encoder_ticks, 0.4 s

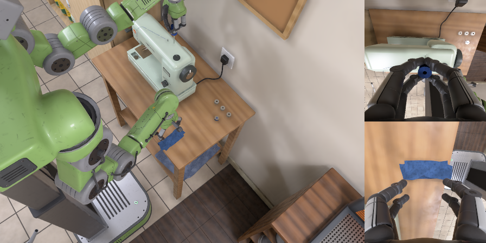R joints -20 -20 48 59 146 106 -19, 419 -72 600, 0 0 -100, -99 -10 0, 73, tips 18 -45 147, 18 44 147, -18 45 147, -18 -45 146. L joints -4 30 61 20 123 144 -143, 631 160 904, 0 0 -100, 1 -100 0, 0, tips 19 5 147, 18 -8 147, -18 -7 147, -18 6 146. Torso joints 821. Camera 84 -542 1831, 30 33 -89, 79 -62 3
1815,1826,2593,2724,3711,3256,1830,73,18,-45,147,18,44,147,-18,45,147,-18,-45,146,2004,2390,2738,2278,3448,3686,425,0,19,5,147,18,-8,147,-18,-7,147,-18,6,146,821

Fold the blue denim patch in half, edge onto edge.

1839,1795,2593,2738,3671,3232,1793,60,18,-37,147,18,37,147,-18,40,147,-18,-38,146,2004,2390,2738,2278,3448,3686,425,0,19,0,145,18,0,144,-18,0,144,-18,0,144,821
